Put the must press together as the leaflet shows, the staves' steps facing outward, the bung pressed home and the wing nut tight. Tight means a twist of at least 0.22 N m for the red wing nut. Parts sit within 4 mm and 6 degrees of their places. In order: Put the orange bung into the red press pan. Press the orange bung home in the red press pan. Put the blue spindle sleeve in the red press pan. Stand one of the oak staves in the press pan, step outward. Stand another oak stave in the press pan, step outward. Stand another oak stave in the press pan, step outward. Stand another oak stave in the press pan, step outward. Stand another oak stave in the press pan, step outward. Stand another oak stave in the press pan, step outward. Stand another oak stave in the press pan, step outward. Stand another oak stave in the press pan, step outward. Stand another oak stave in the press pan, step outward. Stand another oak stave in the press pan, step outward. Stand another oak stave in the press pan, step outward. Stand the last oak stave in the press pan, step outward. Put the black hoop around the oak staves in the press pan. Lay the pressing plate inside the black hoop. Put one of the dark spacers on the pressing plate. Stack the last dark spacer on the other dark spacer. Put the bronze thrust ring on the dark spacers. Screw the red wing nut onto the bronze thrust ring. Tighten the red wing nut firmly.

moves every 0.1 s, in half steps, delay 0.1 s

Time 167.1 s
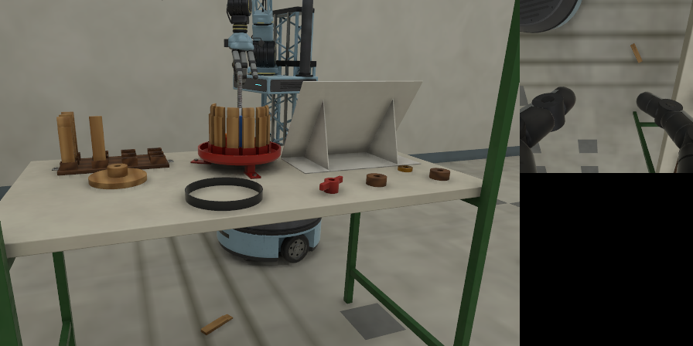C516 R480518667500600500530500404064t500455676i530624658m500543678r470625657e497372752

hold
hold
hold
hold
hold
R500532500
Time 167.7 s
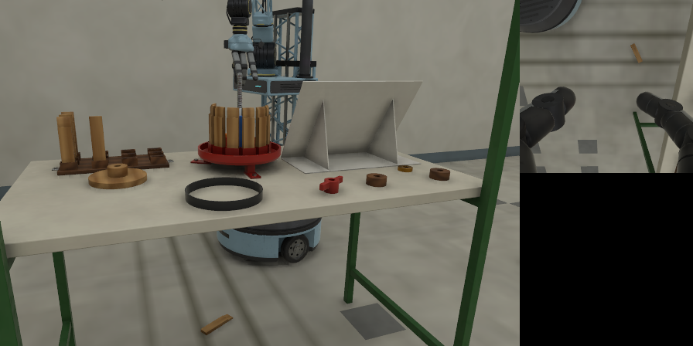C516 R479518667500600500530500404064t500455676i530624658m500543678r470625657e497374753

R500568500
R501608502
R501626502
R499638503
R498640501
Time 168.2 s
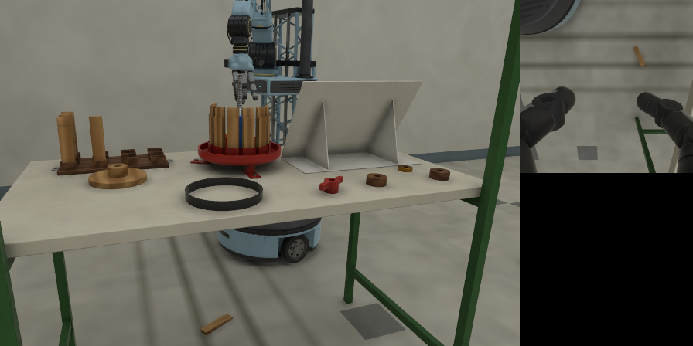C516 R480540667500600500529500404064t500455676i530624658m500543678r470625656e495379739

R499640503
R501640502
R501638502
R501636502
R501634502
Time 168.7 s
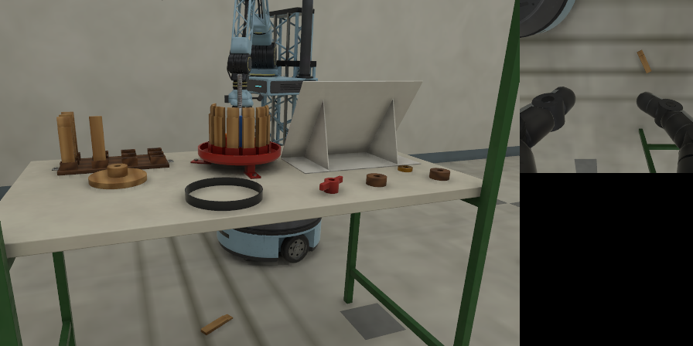C516 R479575667500600501529501404064t500455676i530624658m500543678r470625656e488396710

R500634500
R500634500
R498632501
R498632501
R498634501
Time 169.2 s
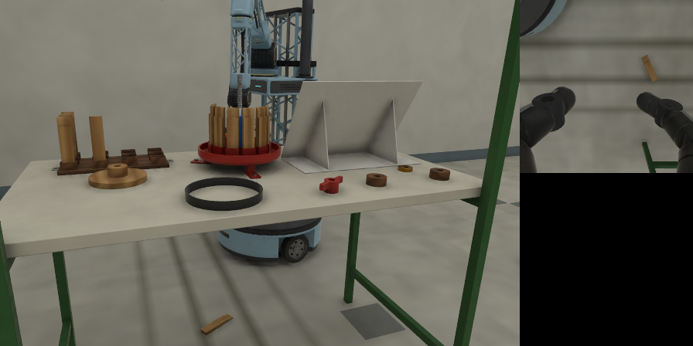C516 R479609667500600501529501404064t500455676i530624658m500543678r470625656e483423686

R501634502
R501634502
R501634502
R500638500
R500640500
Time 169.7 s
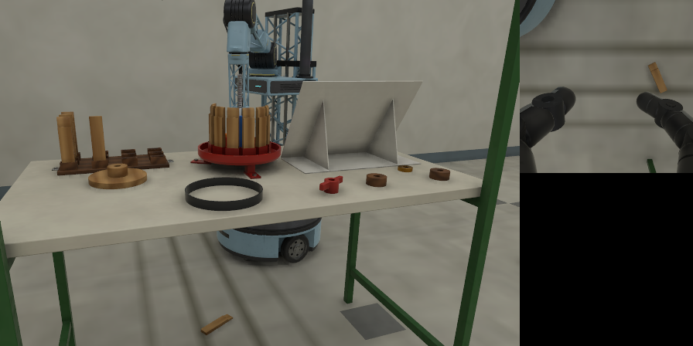C516 R479643667500600501530501404064t500455676i530624658m500543678r470625656e479455670

R501640502
R501638502
R500638500
R500640500e490638500
R500640500
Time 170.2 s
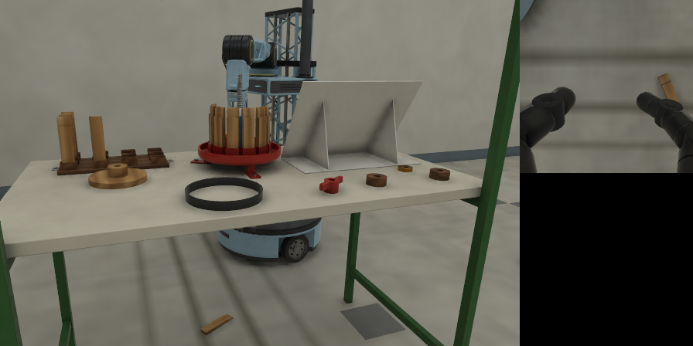C516 R479678667500600501530501405064t500455676i530624658m500543678r470625656e478490664

R501638502
R500634500
R500618500
R500590500
R500554500
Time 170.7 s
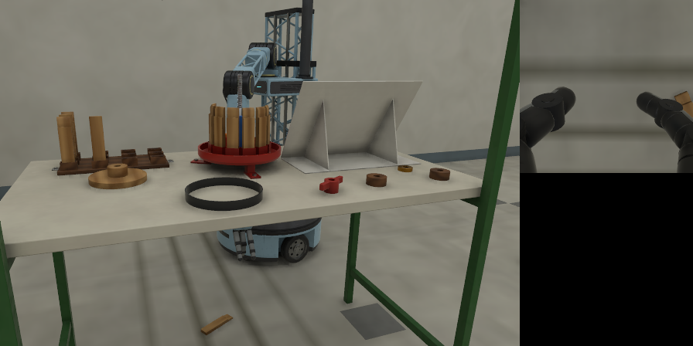C516 R479711667500600501530501405064t500455676i530624658m500543678r470625656e478524668

R500524500
hold
hold
R500498500
R500494500
R500472500
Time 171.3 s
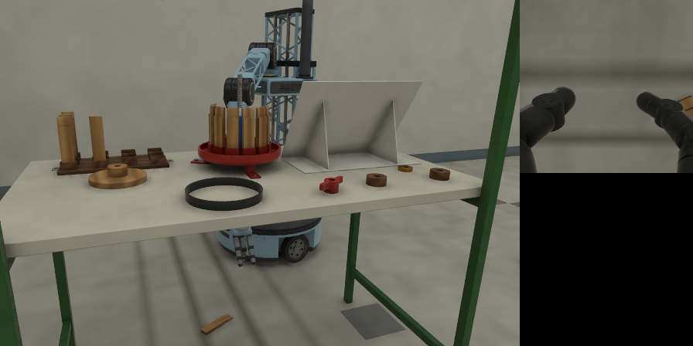C516 R479716667500600500530500405064t500455676i530624658m500543678r470625656e478532670

R500448500
R500438500
R500444500
R500466500
hold
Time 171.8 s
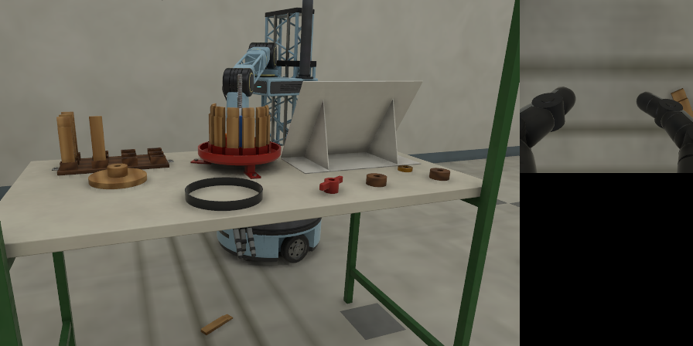C516 R479705667500600499530499405064t500455676i530624658m500543678r470625656e477521667

hold
hold
hold
hold
R499502491500498500500
R497504478500494500500
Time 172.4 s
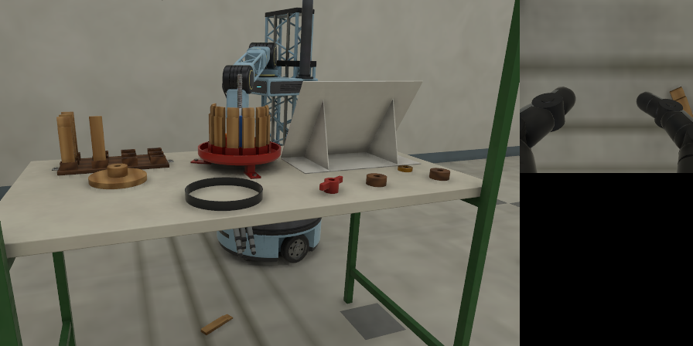C516 R479704667500600500530500405064t500455676i530624658m500543678r470625656e477519667

R494508463500488500500
R491510448499482498500
R488510436499478498500
R484508424499476498500
R484506416499474498500
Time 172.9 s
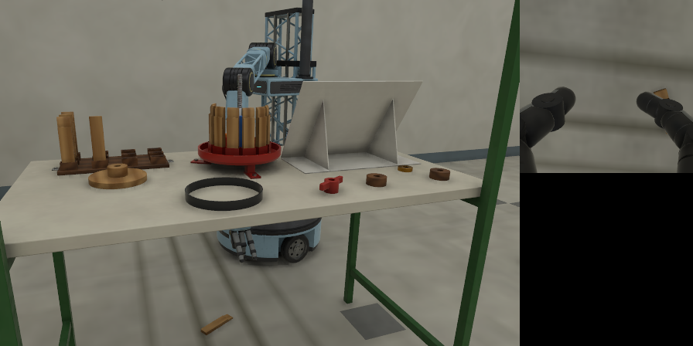C516 R477706655501600500543499410064t500455676i530624658m500543678r470625656e477522667

R481504411499470498500e497520507
R479500413500470500500
R478496414498470501500
R478494421498472501500
R479490430498474501500
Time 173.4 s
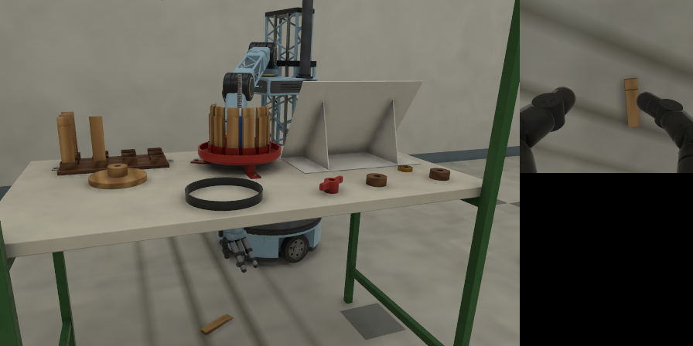C516 R473706634501600500564500423064t500455676i530624658m500543678r470625656e477527669

R482488437498478501500
R482488449498482501500e499512503
R487492463498488501500e504510502
R493494478500492500500
hold
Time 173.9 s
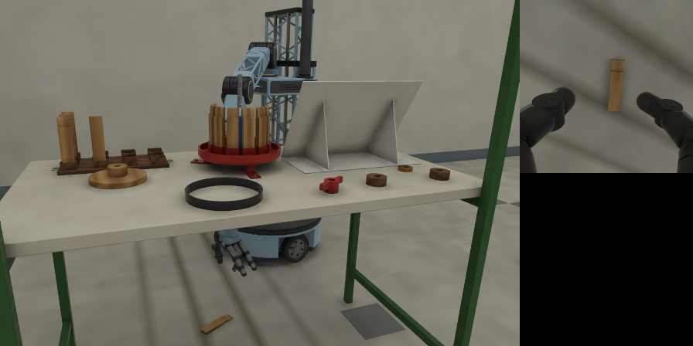C516 R469704620500600500576500435064t500455676i530624658m500543678r470625656e477530670

hold
R500500500
hold
hold
R501506497
R499508496
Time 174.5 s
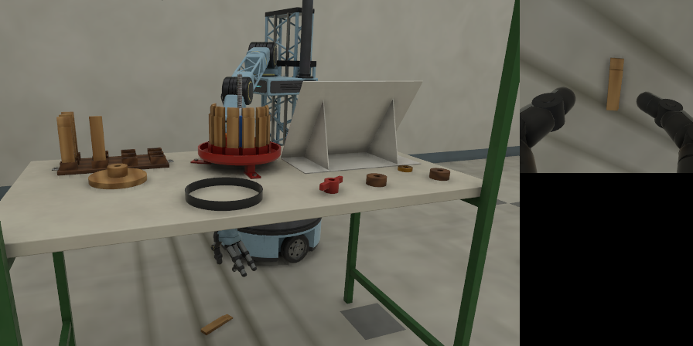C516 R469704620500600500576500436064t500455676i530624658m500543678r470625656e476531670

hold
hold
hold
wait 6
R504488519
R510478539
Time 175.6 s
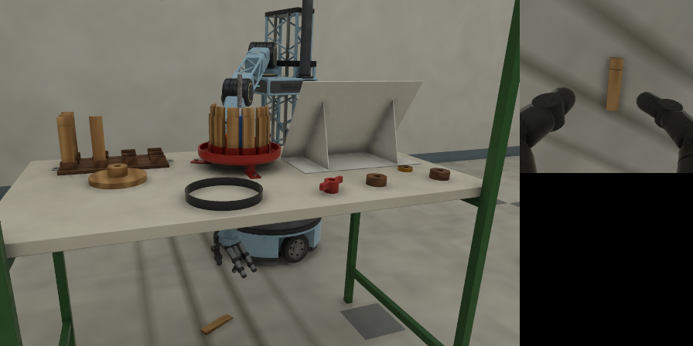C516 R469705619500600500576500436064t500455676i530624658m500543678r470625656e477532671

R512470553
R514472556
R513474551
R511478541
R506488523
